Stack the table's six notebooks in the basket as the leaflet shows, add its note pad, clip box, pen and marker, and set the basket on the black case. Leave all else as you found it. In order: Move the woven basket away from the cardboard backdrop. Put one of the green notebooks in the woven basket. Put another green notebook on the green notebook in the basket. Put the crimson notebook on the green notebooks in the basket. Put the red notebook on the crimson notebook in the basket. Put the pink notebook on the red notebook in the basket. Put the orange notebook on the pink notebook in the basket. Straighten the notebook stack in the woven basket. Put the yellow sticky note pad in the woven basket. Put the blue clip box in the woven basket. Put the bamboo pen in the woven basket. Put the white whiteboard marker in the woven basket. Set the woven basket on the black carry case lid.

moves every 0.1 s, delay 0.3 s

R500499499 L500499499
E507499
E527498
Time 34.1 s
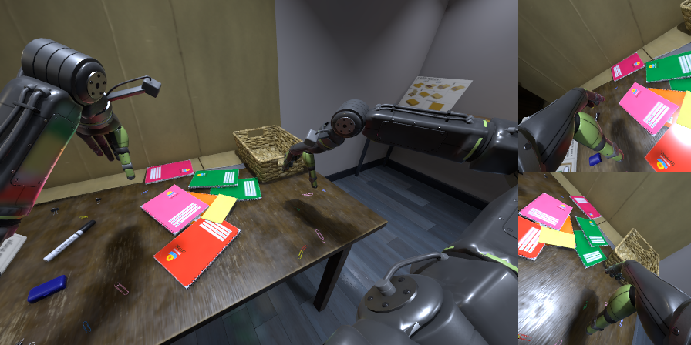C532 R529577368500600500439500579096t515488623i521606624m504606625r487607622l472604602e604532302 L421554344500600500561500421096t515512623i521394624m504394625r487393622l472396602e416552267 E462532

E556496
E587494
E616492
L499499498 E639490
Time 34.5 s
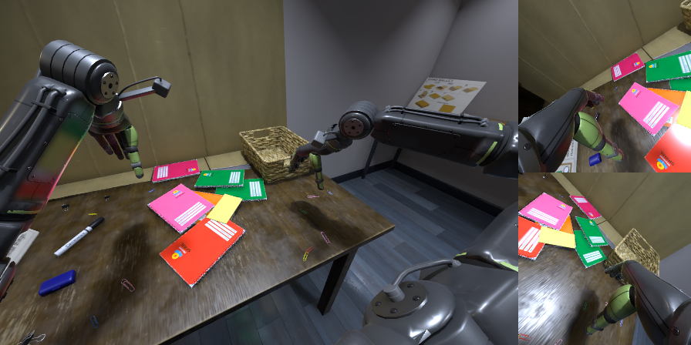C532 R542577365500600500446500584096t515488623i521606624m504606625r487607622l472604602e611532292 L432554351500600500554500416096t515512623i521394624m504394625r487393622l472396602e420552275 E468532

R499498499 E654489
E660488
E658489
E647490
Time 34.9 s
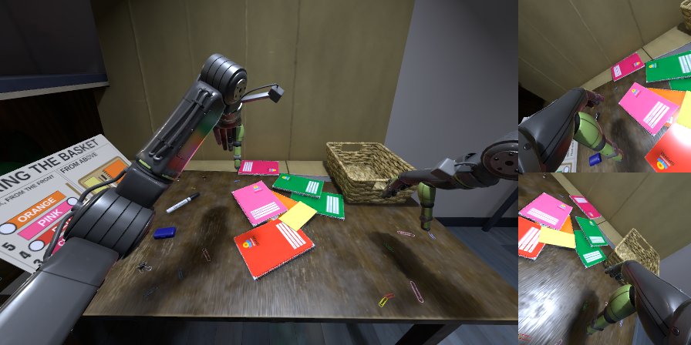C530 R607578322500600500498500600096t515488623i521606624m504606625r487607622l472604602e628533224 L506555368500600500502500400096t515512623i521394624m504394625r487393622l472396602e456553309 E499530

E628491
E601493
E569495
hold
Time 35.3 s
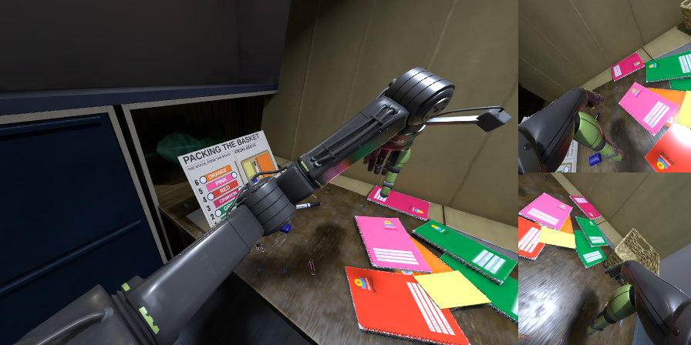C527 R643579237500600500559500581096t515488623i521606624m504606625r487607622l472604602e600534147 L590556335500600500441500419096t515512623i521394624m504394625r487393622l472396602e514554318 E536527

hold
hold
hold
hold
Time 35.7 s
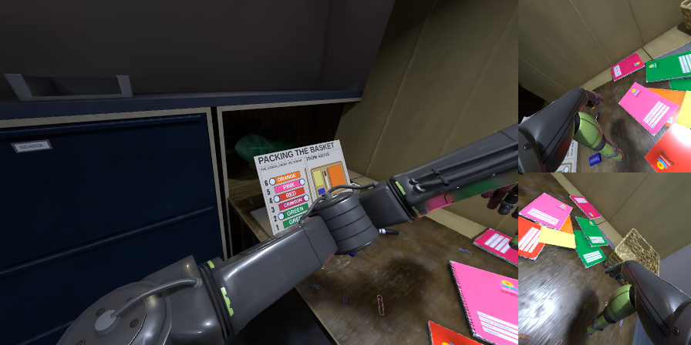C526 R641580204500600500576500565096t515488623i521606624m504606625r487607622l472604602e579534126 L613556311500600500424500435096t515512623i521394624m504394625r487393622l472396602e535554312 E550526

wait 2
R499498500 L499497500
R499493500e500495500 L499493500e501494499
R499486501e500488500 L499487500e500488499
R498480501e500482500 L498481501e500482499
R498476500e500480500 L498476501e500478499
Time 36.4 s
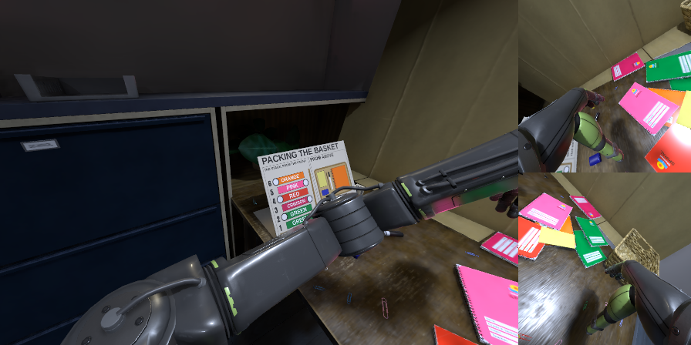C526 R641580203500600500576500564096t515488623i521606624m504606625r487607622l472604602e578534125 L613556310500600500424500436096t515512623i521394624m504394625r487393622l472396602e536553312 E550526

R499472500e500478500 L498472500e501474498
R499474500e500478500 L499474500e501475498
R499477500e500479500 L499477500e501477499
R499478500e500480500 L499478500e500479499
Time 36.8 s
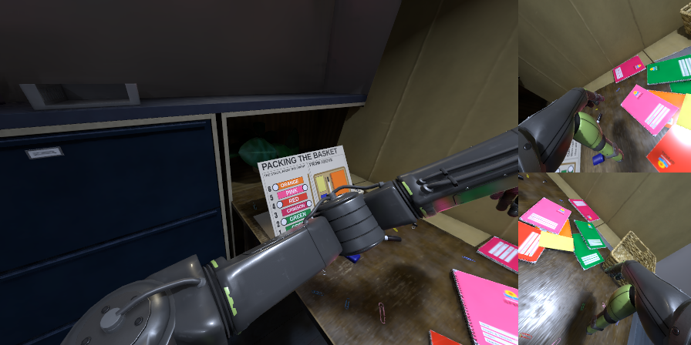C526 R641578203500600500576500564096t515488623i521606624m504606625r487607622l472604602e578533125 L613555310500600500424500436096t515512623i521394624m504394625r487393622l472396602e536552312 E550526

R499480501e500481500 L498480500e500481500
R498479501e500481500 L498479500e500481499
R498480500e500481499 L498481500e501482499
R498478500e500479499 L498479500e501479499
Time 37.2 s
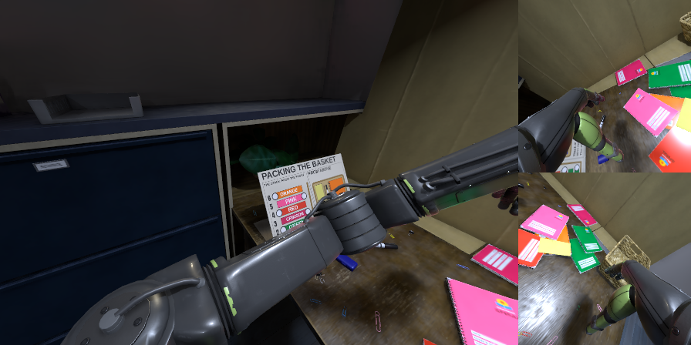C526 R641578203500600500576500564096t515488623i521606624m504606625r487607622l472604602e578534125 L613554310500600500424500436096t515512623i521394624m504394625r487393622l472396602e536552312 E550526

R499477500e500478500 L498477500e500477499
R499477500e500479500 L498477501e500477499
R498479500e500481500 L498479501e501480499
R498479501e500481500 L499479500e501480499
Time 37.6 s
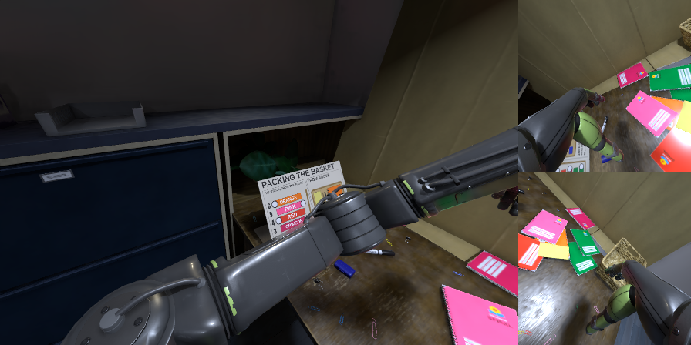C526 R641578203500600500576500564096t515488623i521606624m504606625r487607622l472604602e578533125 L613555310500600500424500436096t515512623i521394624m504394625r487393622l472396602e536552312 E550526

R499482501e500481500 L499483499e501483500
R499488500e500484499 L498489500e500488501
L498495501
hold
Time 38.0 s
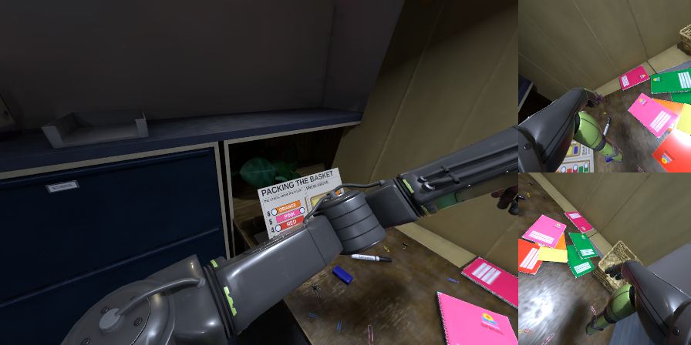C526 R641578203500600500576500564096t515488623i521606624m504606625r487607622l472604602e578534125 L613555310500600500424500436096t515512623i521394624m504394625r487393622l472396602e536553312 E550526

hold
hold
hold
R527493495496497482500t500508501i500493501m500492500r500492500l500494503 L507482518511501489500t500492501i500507501m500508500r500508500l500506503e491489514
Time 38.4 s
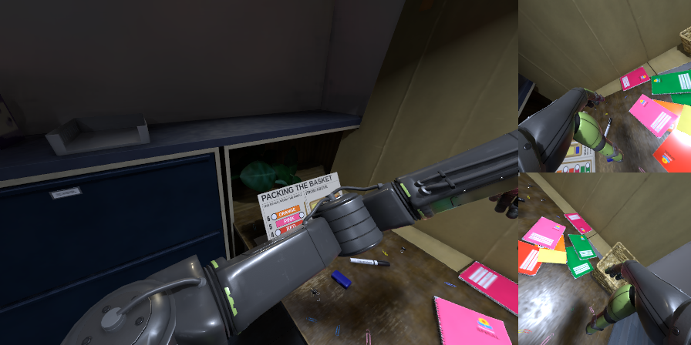C526 R641580203500600500576500564096t515488623i521606624m504606625r487607622l472604602e578534125 L613557310500600500424500435096t515512623i521394624m504394625r487393622l472396602e535554312 E550526

R556487490491493465500t500511501i500488501m500488500r500488500l500491505 L516465536523502479500t500489501i500512501m500512500r500512500l500509505e482483525
R564481490488491458500t500513501i500486501m500488500r500488500 L518453543529503476500t500487501i500514501m500512500r500512500e482484522
R561477492486490457500t500503500i500499500m500501500r500494500 L518449540531503477500t500497500i500501500m500499500r500506500e486490516
R552473496483489458500t500510501i500496501m500498500r500494500l501495502 L514443533534504479500t500490501i500504501m500502500r500506500l501505502e488491513
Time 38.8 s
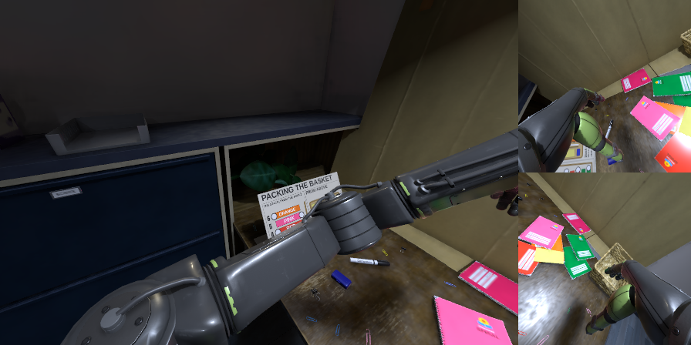C526 R654578201524597495572486568088t515495624i521598626m504599625r487599622l472599605e579535126 L617549318514598516424522438089t515505624i521402626m504401625r488400622l472401605e532551318 E550526

R544470503482488459500t500504500i500497500m500495500r500496500l501498501 L509439526537505480500t500496500i500503500m500505500l501502501e487491513
R533474512482486462500i500497500m500495500l500497501 L503439518540505482500i500503500m500505500l500503501e486493514
R524476519483485465500i500499499m500496500 L497436510542505484500i500501499m500504500e485492514
R515484526485485471500t500506500i500499500 L493439500544505486500t500494500i500501500e485491513
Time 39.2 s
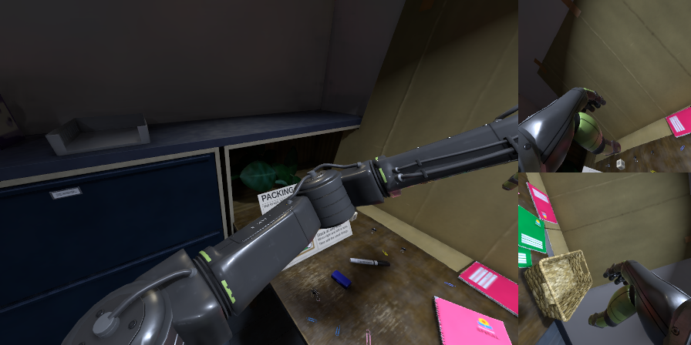C526 R677568198571569485548468582075t515503625i521593626m504596625r488591622l472594608e584543127 L624529333540575552433563460076t515497625i521407626m504404625r488408622l472406608e526546324 E550526

R507494532488484478500t501518499i500492500m500495499 L491446491545504489500t501482499i500508500m500505499e485493512
R501499537492483483500t500499500i500499500m500499500 L489451480545504491500t500501500i500501500m500501500e488496510
R497504540496483488500l501499500 L487458472546503493500l501501500e488498509
R492507545499482491500 L488471464546504496500t499511500
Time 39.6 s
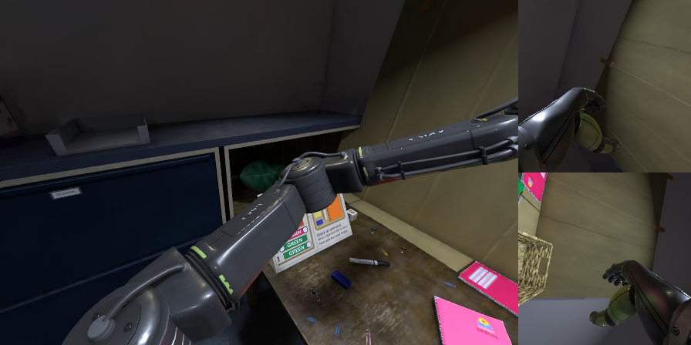C526 R687559207596527492515474595067t515508625i521589626m504590625r488590622l472592608e591555129 L625501337556522580449585513067t515492625i521411626m504410625r488410622l472408608e519542330 E550526

R488504548500480492500l500501500 L490481459545505499500l500499500
R485502547501481492500i500501500l500501500 L491496459540507502500l500499500
R483500544502483491500t500499500 L493508460534509504500
R482501543502483492500 L493515461530511505500
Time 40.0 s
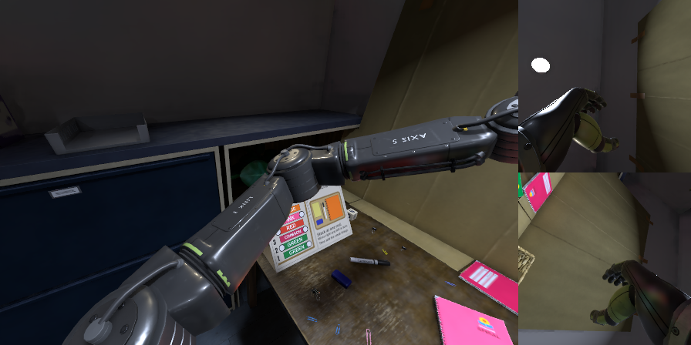C526 R685560229597509521481480596068t515505625i521589626m504589625r488590622l473591608e597567137 L620482321561459568457555572069t515495625i521411626m504411625r488410622l473409608e513541334 E550526

R479499543502482491500 L492523460529513506500
R475498543502482490500 L491530460529513508500
R470499546502482488500 L488537462529514509500e514555497
R463497550501480482500 L481545463532516509500
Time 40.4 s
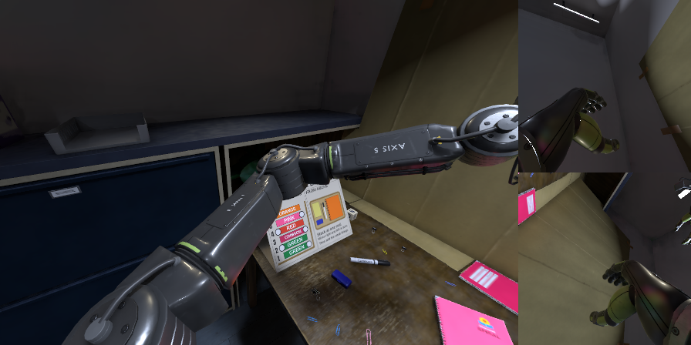C526 R678559249589495546454481587070t515505625i521589626m504589625r488590622l473592608e603567144 L618488302573440533468512594069t515495624i521411626m504411625r488410622l473408608e510546337 E550526

R458500551498478475500 L474553466536518507500
R453505549493478467500 L470559472539517506500
R452511543490480462500 L471561481539514505500
R455520535488482461500 L475562491538511504500
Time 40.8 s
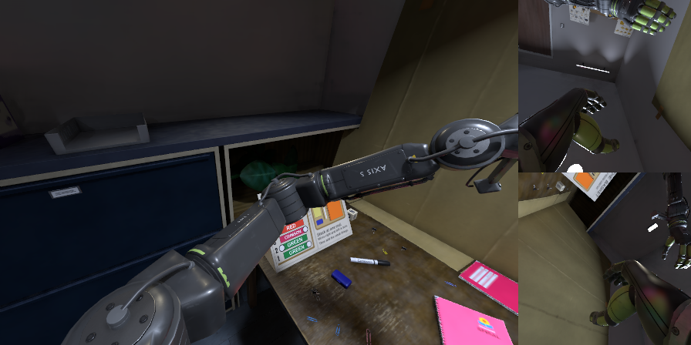C526 R665559268572478566431492572070t515505625i521589626m504589625r488590622l473591608e609570155 L613505286582444494487470595069t515495624i521411626m504411625r488410622l473408608e512565337 E550526

R462528528487483461500 L479559499536509504500
R468532522485484461500 L481555506534507504500
R473536518484485461500 L481551513532506505500
R478540515483485461500 L480552519532506506500
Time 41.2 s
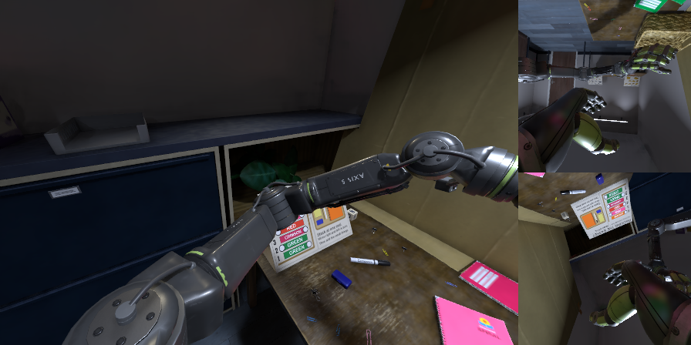C526 R644565286531460586423544547070t515505625i521589626m504589625r488590622l473592608e614569166 L603532278581466451506424564069t515495624i521411626m504411625r488410622l473408608e506567341 E550526

R483543512482484461500 L479551524531506507500
R490544508481484461500 L478548529530505508500
R498543504480485462500e503479525 L477544533530504510500e493494503
R506539499478485462500e502476527 L474541538530504511500e485486506
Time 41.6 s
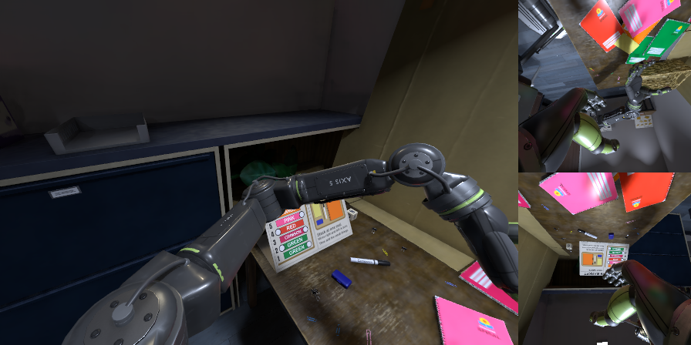C526 R632583294489476597456588517070t515504625i521589626m504589625r488590622l473592608e616564175 L595557284576500435517404520069t515496624i521411626m504411625r488410622l473408608e499563345 E550526

R514535496477486462500e501476529 L471539541529503512500
R521529493477487462500e499476528 L469532543529502512500
R527523491477488463500e497476528 L468527544528501513500
R533515489476490464500 L468523546527501514500
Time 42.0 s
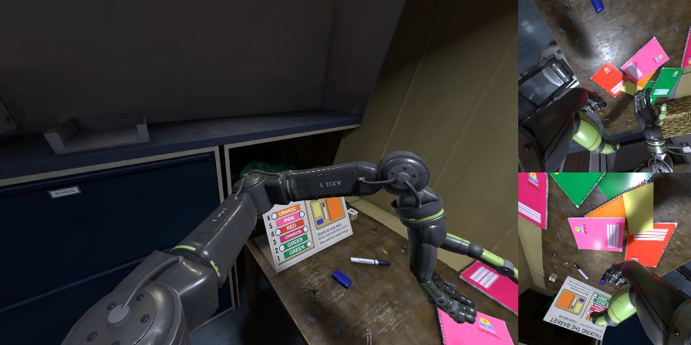C526 R632603294465519592511598483070t515504625i521589626m504589625r488590622l473592608e617554186 L584577299569539439531408476070t515496624i521411626m504411625r488410622l473408608e491558347 E550526

R538504489476491463500 L467517547526500515500
R542494488475493462500 L463513548526499515500
R537489489478495467500e494488524 L467508540522498513500
R520491494488498481500 L481503522512498508500
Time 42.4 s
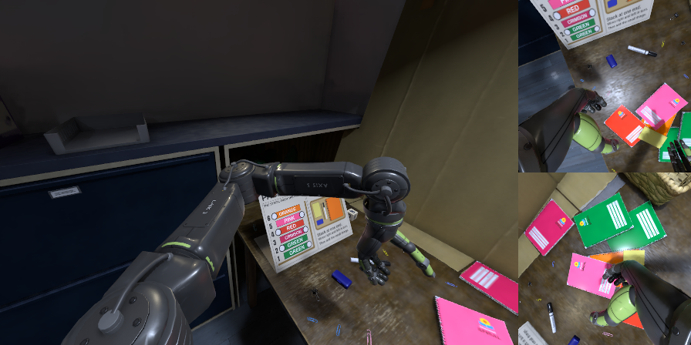C526 R648614288477571567568561459070t515504625i521589626m504589625r488590622l473592608e615545197 L569592322555575464548436439070t515496624i521411626m504411625r488410622l473408608e485553349 E550526

R505498498
hold
hold
hold
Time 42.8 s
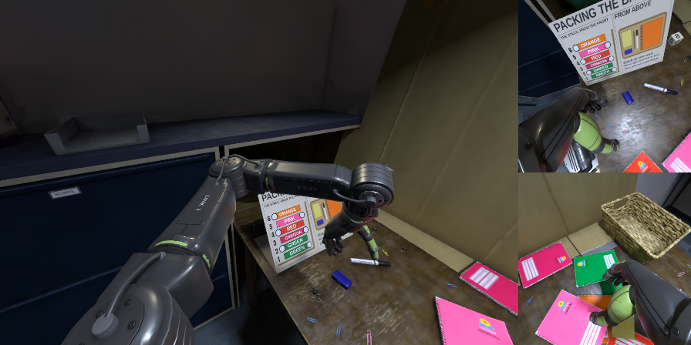C526 R659612285499586550584528454070t515504625i521589626m504589625r488590622l473592608e614541202 L559595334545587481556456429070t515496624i521411626m504411625r488410622l473408608e482551349 E550526

hold
R497498499 L499498499
hold
R498499499
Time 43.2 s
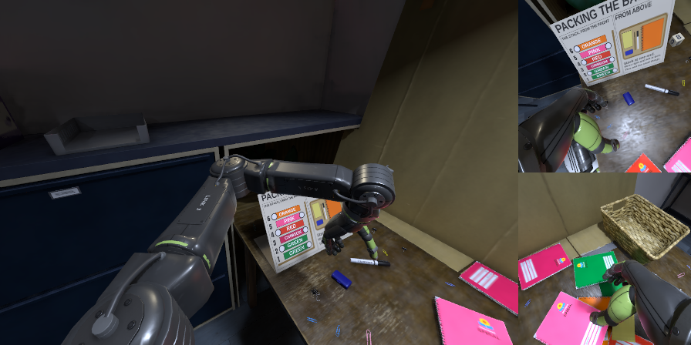C526 R659612285499586551584528454070t515504625i521589626m504589625r488590622l473592608e614542203 L560595334545587481556456430070t515496624i521411626m504411625r488410622l473408608e482551349 E550526

L499499499
hold
hold
L499499499 E489504
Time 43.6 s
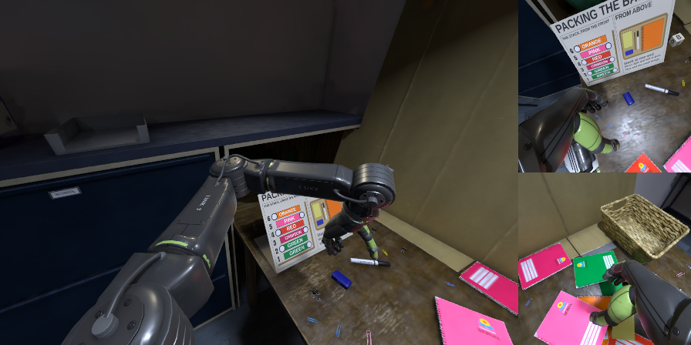C526 R659612285499586551584528454070t515504625i521589626m504589625r488590622l473592608e614541202 L560595334545587481556456430070t515496624i521411626m504411625r488410622l473408608e482551349 E550526

E465512
E431524
E398535
E373544
E360548
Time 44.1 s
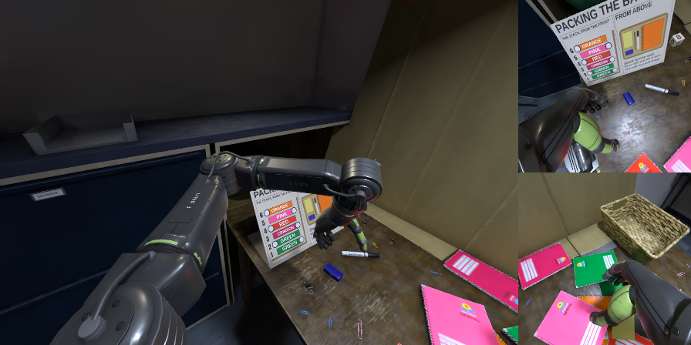C528 R650611304493586550589528464070t515504625i521589626m504589625r488590622l473592608e616540217 L546594340547587487564456437070t515496624i521411626m504411625r488410622l473408608e467550346 E543528

E362547
E378542
E407532
E444519
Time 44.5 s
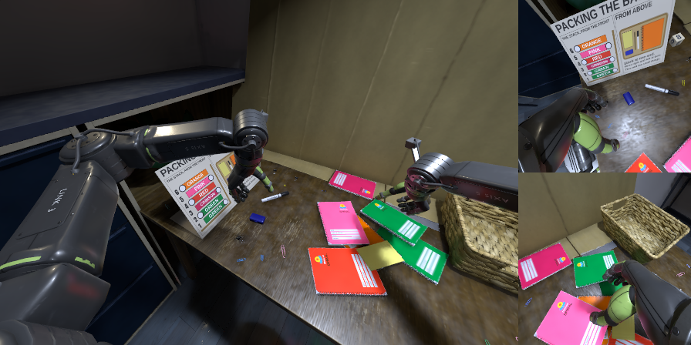C541 R576607380465586536593528524070t515504625i521589626m504589625r488590622l473592608e599536289 L470589348546587517589456487070t515496624i521411626m504411625r488410622l473408608e403546306 E507541

hold
hold
hold
hold
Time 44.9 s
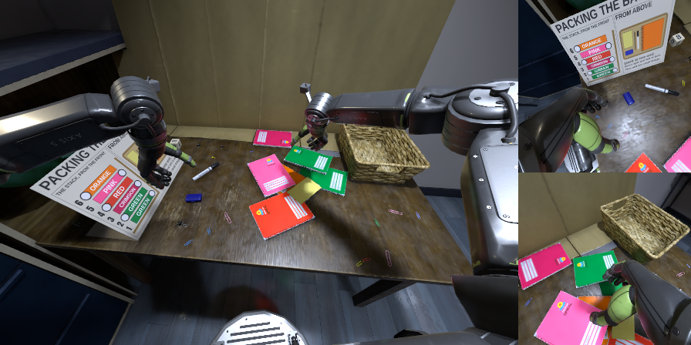C546 R536605395457586526584528546070t515504625i521589626m504589625r488590622l473592608e581534313 L442587338540587528589456509070t515496624i521411626m504411625r488410622l473408608e387544281 E493546

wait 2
R506498488 L512506508502499502500
R510498478 L526513519504496504500
R509499483 L540520528505494506500
L548524534507493508500
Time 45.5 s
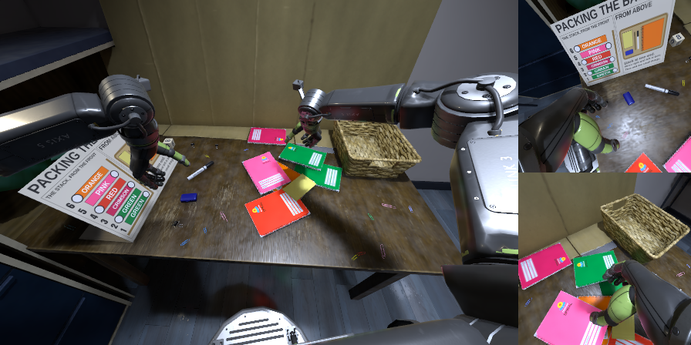C546 R535605395456586526584528547070t515504625i521589626m504589625r488590622l473592608e582533313 L441587338539587529589456510070t515496624i521411626m504411625r488410622l473408608e388544281 E492546

L552527537508492508500
R499499499 L553528536507491508500
L548526532507492507500
L538521527506494506500
